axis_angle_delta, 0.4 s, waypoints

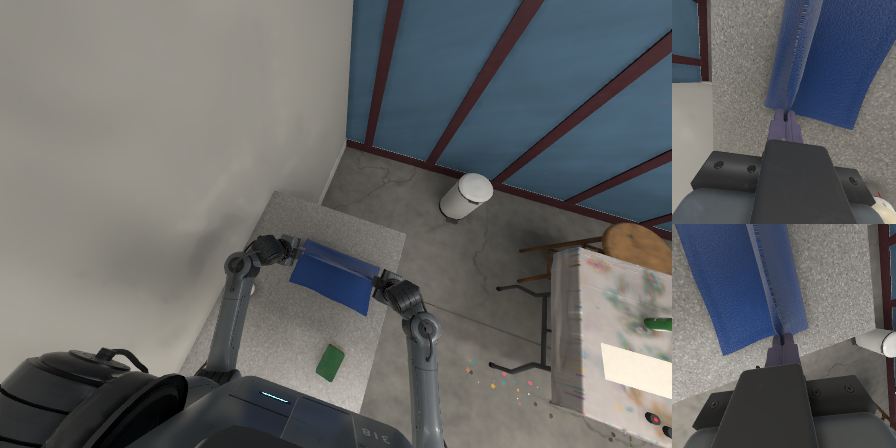R 348 -92 255, 25 23 -94, 96 -16 22, 4. L 376 202 254, 32 -20 -93, -94 4 -33, 4. Base. Head 17 69. Camera 213 16 1053, 35 10 -93, 29 -96 0

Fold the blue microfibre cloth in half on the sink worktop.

right position: -6.5 0.8 -3.8; rotation: 0.08 -0.97 -0.25 6.3; gripper: 0.0
left position: -6.3 0.7 -3.7; rotation: 0.92 -0.38 0.05 1.6; gripper: 0.0
base: 0.0 0.0 0.0
